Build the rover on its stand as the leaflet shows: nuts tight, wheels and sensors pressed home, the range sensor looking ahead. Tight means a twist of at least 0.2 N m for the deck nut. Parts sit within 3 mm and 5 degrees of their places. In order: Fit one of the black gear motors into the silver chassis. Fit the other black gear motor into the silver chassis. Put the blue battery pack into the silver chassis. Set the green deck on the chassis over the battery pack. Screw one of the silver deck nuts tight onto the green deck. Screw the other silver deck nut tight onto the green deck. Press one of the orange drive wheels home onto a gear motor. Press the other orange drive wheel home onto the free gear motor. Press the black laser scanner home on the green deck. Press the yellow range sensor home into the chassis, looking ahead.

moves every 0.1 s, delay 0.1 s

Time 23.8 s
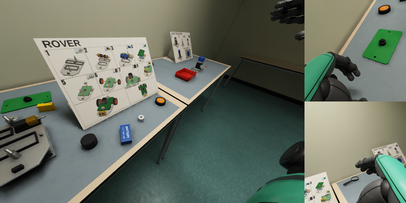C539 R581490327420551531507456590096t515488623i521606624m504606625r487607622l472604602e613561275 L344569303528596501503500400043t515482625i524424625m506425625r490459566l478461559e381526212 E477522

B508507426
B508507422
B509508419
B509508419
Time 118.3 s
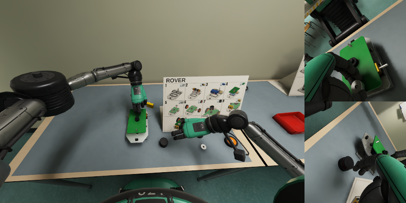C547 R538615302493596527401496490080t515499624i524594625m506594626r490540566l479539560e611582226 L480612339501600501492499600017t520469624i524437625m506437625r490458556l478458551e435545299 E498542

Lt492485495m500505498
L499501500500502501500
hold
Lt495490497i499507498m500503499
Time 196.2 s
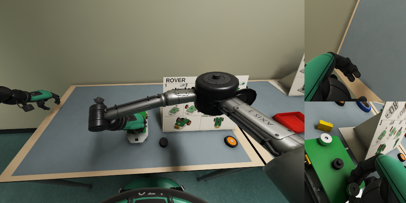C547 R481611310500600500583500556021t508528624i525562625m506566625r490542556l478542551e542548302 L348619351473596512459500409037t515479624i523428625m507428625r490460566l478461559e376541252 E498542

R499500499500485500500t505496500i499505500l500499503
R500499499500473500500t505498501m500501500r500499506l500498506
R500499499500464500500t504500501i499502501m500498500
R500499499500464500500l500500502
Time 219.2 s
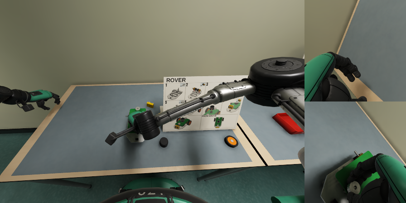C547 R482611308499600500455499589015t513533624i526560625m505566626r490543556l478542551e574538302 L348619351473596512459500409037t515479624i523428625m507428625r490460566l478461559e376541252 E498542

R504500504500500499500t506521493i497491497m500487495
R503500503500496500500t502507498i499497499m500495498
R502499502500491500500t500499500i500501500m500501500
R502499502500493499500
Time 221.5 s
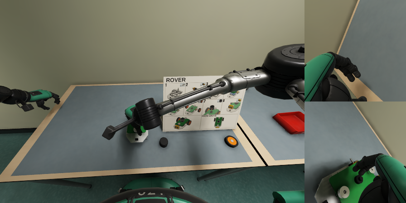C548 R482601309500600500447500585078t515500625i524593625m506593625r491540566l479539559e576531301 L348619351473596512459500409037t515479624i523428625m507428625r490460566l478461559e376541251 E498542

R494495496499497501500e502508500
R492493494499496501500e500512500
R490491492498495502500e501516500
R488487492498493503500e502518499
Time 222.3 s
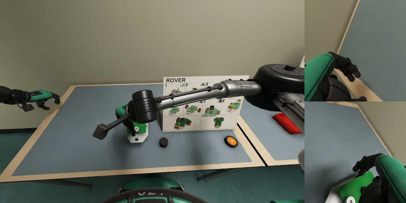C547 R474593304495600495435500576078t515500625i524593625m506593625r491540566l479539559e577543301 L348619351473596512459500409037t515479624i523428625m507428625r490460566l478461559e376541251 E498542

R495476500498491506500e504531491
R499476502499491506500e505534489
R503476507499491507500e505535487
R508477511500491507500e506536484
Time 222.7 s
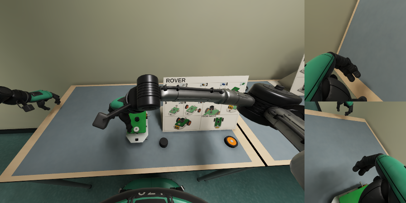C547 R471584303488599492426497567078t515500625i524593625m506593625r491540566l479539559e579555297 L348619351473596512459500409037t515479624i523428625m507428625r490460566l478461559e376541252 E498542

R515479515500492507500e507536481
R522482519501493507500e508536477
R529487522502495507500e508536474
R535492524503496507500e509534471
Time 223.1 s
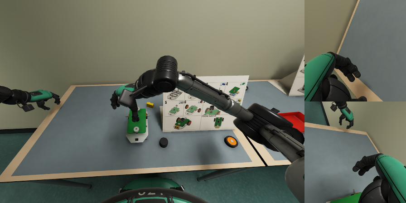C547 R477575309479597490419489558078t515500625i524593625m506593625r491540566l479539559e581570290 L348619351473596512459500409037t515479624i523428625m507428625r490460566l478461559e376541251 E498542

R542497525504496506500e509532468
R549503525505497504500e509530465
R556509523506498503500e510528462
R561515520506499502500e510524460
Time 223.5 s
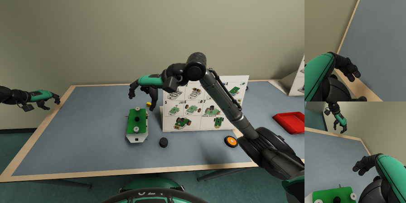C547 R493573319472596494418479553078t515500625i524593625m506593625r491540566l479539559e585583276 L348619351473596512459500409037t515479624i523428625m507428625r490460566l478461559e376541251 E498542

R565519516506500500500e510521459
R568522511507501498500e510517458
R570525505507501496500e511513457
R571526500507501495500e511509457
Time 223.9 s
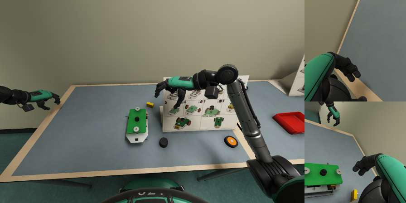C547 R519580326470595503418473550078t515500625i524593625m506593625r491540566l479539559e590593259 L348619351473596512459500409037t515479624i523428625m507428625r490460566l478461559e376541251 E498542

R571526494506501493500e511506458
R570525489506500492500e510503459
R568523484506500491500e510500460
R565520481506500490500e510497462
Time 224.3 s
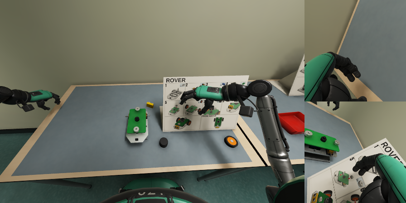C547 R549591325478597512416474548078t515500625i524593625m506593625r491540566l479539559e594596241 L348619351473596512459500409037t515479624i523428625m507428625r490460566l478461559e376541252 E498542

R561516477505499489500e509494465
R557512476504499489500e509492468
R552509476504498489500e508490470
R546507476503498489500e507490473
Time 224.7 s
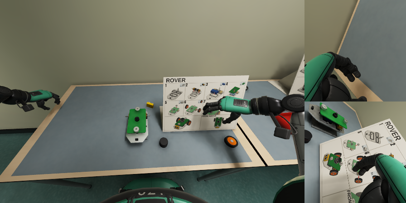C547 R575598316491597520413482545078t515500625i524593625m506593625r491540566l479539559e597594225 L348619351473596512459500409037t515479624i523428625m507428625r490460566l478461559e376541251 E498542

R541504477502498490500e507490476
R535502479502498491500e506491480
R530500482502498492500e505491483
R524499485501498493500e504492486
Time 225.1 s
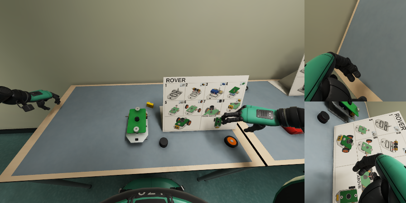C547 R593600307503597525410492542078t515500625i524593625m506593625r491540566l479539559e600590215 L348619351473596512459500409037t515479624i523428625m507428625r490460566l478461559e376541252 E498542

R518499487501498494500e503493489
R513499491500499496500e502495492
R508499494500499497500e502497496
Re501498498
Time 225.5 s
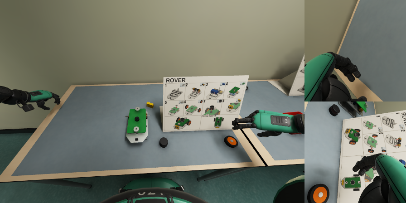C547 R602599302511596527408499540078t515500625i524593625m506593625r491540566l479539559e601588210 L348619351473596512459500409037t515479624i523428625m507428625r490460566l478461559e376541252 E498542

R501500500
hold
hold
hold
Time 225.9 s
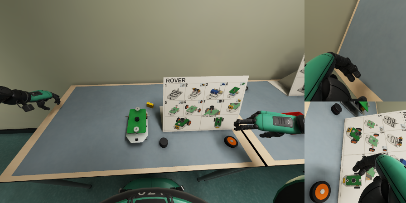C547 R603599301512596527408500539078t515500625i524593625m506593625r491540566l479539559e601587209 L348619351473596512459500409037t515479624i523428625m507428625r490460566l478461559e376541252 E498542

hold
hold
hold
R500499501
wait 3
R500510499
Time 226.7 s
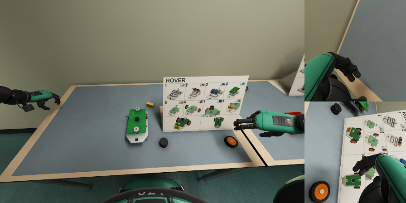C547 R603599301512596527408500539078t515500625i524593625m506593625r491540566l479539559e601587210 L348619351473596512459500409037t515479624i523428625m507428625r490460566l478461559e376541252 E498542

R500522499
R500534499
R500540499
R499537499500500501500
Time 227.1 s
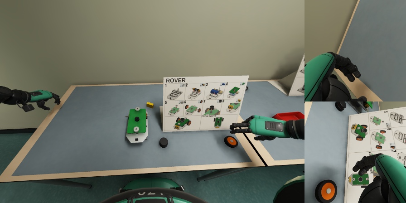C547 R603609301512596527408500539078t515500625i524593625m506593625r491540566l479539559e599588207 L348619351473596512459500409037t515479624i523428625m507428625r490460566l478461559e376541252 E498542

R500529499
R500515499
hold
R500500500
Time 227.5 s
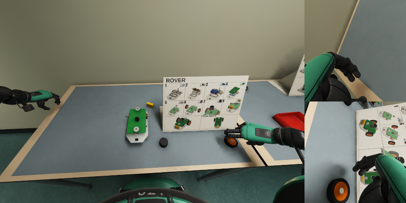C547 R603619301511596527408499539078t515500625i524593625m506593625r491540566l479539559e595590205 L348619351473596512459500409037t515479624i523428625m507428625r490460566l478461559e376541252 E498542

hold
R500501500t500502500i500497500m500497500
R500508501t500503500i500498500m500498500
R500516502500501499500t500516501i499492501m500492500r500500498l500500498
R501520503t500503500i500498500m500498500r499500500l499500500
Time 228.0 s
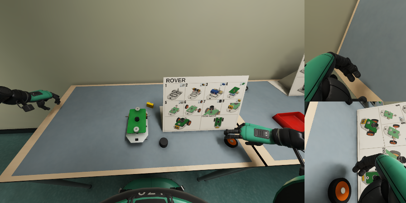C547 R603622301511596527408500539073t515503625i524591625m506591625r491540566l479539559e595590205 L348619351473596512459500409037t515479624i523428625m507428625r490460566l478461559e376541252 E498542

R501520503t500509500i500494500m500494500r500500499l500500499
R501518502t500494499i500502499m500502500r500500501l500500501
R501514502i500503500
R500508501
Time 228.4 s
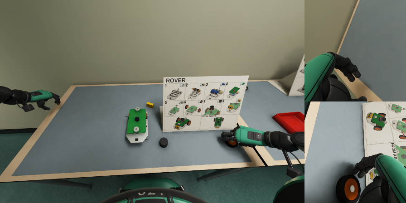C547 R603630302512596527408500540064t515508625i523587625m506587625r490540566l479539559e593591205 L348619351473596512459500409037t515479624i523428625m507428625r490460566l478461559e376541252 E498542

hold
hold
hold
Rt500506500i500496500m500494500 Lt500506500i500494500m500494500
Rt500512500i500490500m500489500 Lt500511500i500488500m500488500
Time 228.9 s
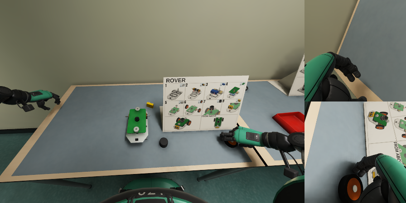C547 R603631303512596527408500540070t515504624i523589626m506589625r490540566l479539559e593592206 L348619351473596512459500409037t515479624i523427625m507427625r490460566l478461559e376541252 E498542

Rt500513500i500489500m500488500 Lt500516500i500484500m500484500
Rt500510500i500489500m500493500 Lt500514500i500486500m500486500
Rt500505500i500499500m500497499 Lt500509500
Rt501521497i500493499m500490497r500500498l500500498
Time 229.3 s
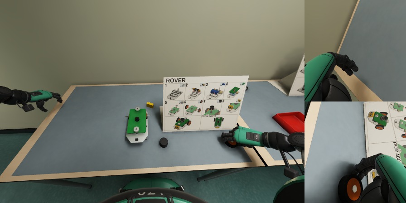C547 R603631303512596527408500540052t515513625i523580626m506580626r490540566l479539559e593592206 L348619351473596512459500409072t515496625i524409625m507409625r490460566l478461559e376541252 E498542

Rt503535491i499486498m500483495r500500497l501500497
Rt503539488i499482497m500481494
Rt503540487i498479496m499478493r500500497l501501497
Rr500500497
R500495500500499500500r500500497l500500498
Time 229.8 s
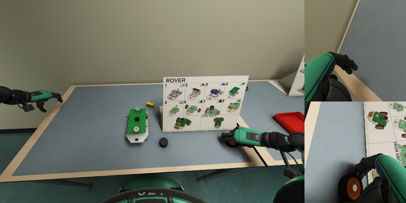C547 R603631303512596527408500540049t516516624i524580626m506580625r490540563l479540556e593592206 L348619351473596512459500409076t515499624i523408625m507408625r490460566l478461559e376541252 E498542

R500486500t502538488r500500497l500500498
R498474502500501501500t502536489i499480496m500479494l500500498
R492462504499504503500t502534490i499481497m500480495r500501497l500501498
R484452508498507506500t502533491i499483497m500481495l500501498
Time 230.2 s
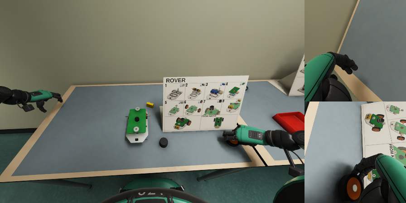C547 R603625303511596527408500540049t516516624i523580625m505579625r491540559l479540553e594591206 L348619351473596512459500409076t515499624i523408625m507408625r490460566l478461559e376541252 E498542

R477446512497510509500t502532491i499484497m500482495
R472443514496512511500t501531492r499501499l500501499
R470442515496513511500i499485498m500483496
R469442515495514511500t501531493r499501499
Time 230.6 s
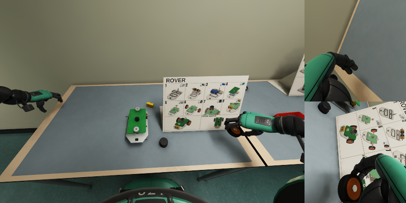C547 R594604307504597522415492552049t515515624i524580625m506579625r490541557l478541551e598591212 L348619351473596512459500409076t515499624i523408625m507408625r490460566l478461559e376541252 E498542

R468443515494515511500r500502499
R466446516493515512500
R462449518493517513500
R458453520491519514500 L506498501499500498500
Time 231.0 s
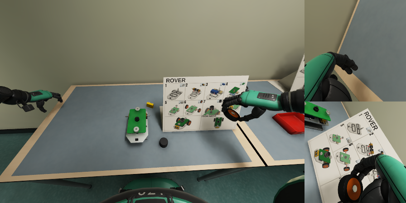C547 R580581313493599514429485569050t515515625i524579625m506579625r490543556l478542551e605588225 L348619351473596512459500409076t515499624i523408625m507408625r490460566l478461559e376541252 E498542

R454457522489520515500t503532492e519477545 L516493503498500496500
R451463524488522515500t503533491m500483495e517471548 L529486504496499493500
R448469525486523515500t503534491i498484497m500482495e513467550 L543479505493498489500
R445475525484523515500e503469555 L551472504491496488500
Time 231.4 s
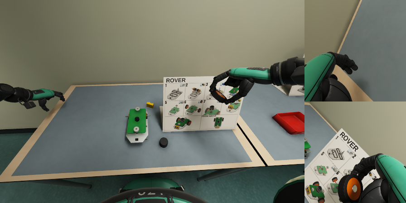C547 R561563321477597504455486588049t515515624i524579625m506579625r490543556l478542551e613577244 L355616352478597509459499409076t515499624i523408625m507408625r490460566l478461559e376540251 E498542

R444480525483524514500t503536490i498483497m500481494e487478560 L553467502489494490500
R443485526482524513500e471489563 L550465499489492492500
R441489527480523513500t503535490e458495563 L548462498489490495500
R440495527478523512500 L547464498491488498500
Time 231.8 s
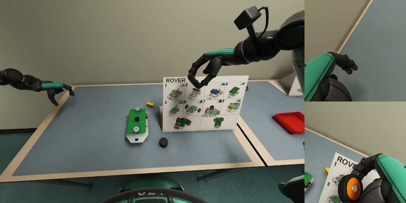C547 R538555330458590492489504599049t515515624i523579625m506579625r490543556l478542551e609567268 L376604352492600494466492406076t515499624i523408625m507408625r490460566l478461559e375535252 E498542

R439498527476522511500e449491550 L548466500494486500500
R439501526475521510500e452484542 L550470503497485501500
R439503526474520509500e453481536 L554474505500485502500
R439507526474519508500t503534491i499484497m500482495e452480531 L558480507504486501500
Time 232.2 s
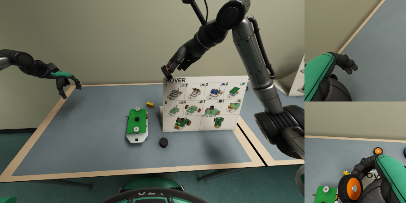C547 R513553341440577480516537591049t515515624i523579625m506579625r490543556l478542551e589563289 L396590352495599485485484403076t515499624i523408625m507408625r490460566l478461559e376530253 E498542

R439510526473518508500e448484525 L562484509508488499500
R440515525472517507500e445486519 L564488508509490497500
R442523523471515506500t503533491m499483495e450481515 L566492506510493494500
R450530520475512505500t503532492i498485498e460481510 L566493504511494491500
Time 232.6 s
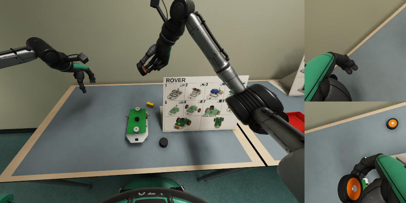C547 R488556352426560470531570564049t515515624i524579625m507579625r490543556l478542551e568556300 L421583355497600493502493400076t515499624i523408625m507408625r490460566l478461559e380527260 E498542

R466535515483508504500e471493504 L566492501511495488500
R480541508490505503500e482509498 L564489498511496487500
R491549503e494520494 L561487495511496485500
R497550500t502533491 L553487493509497485500
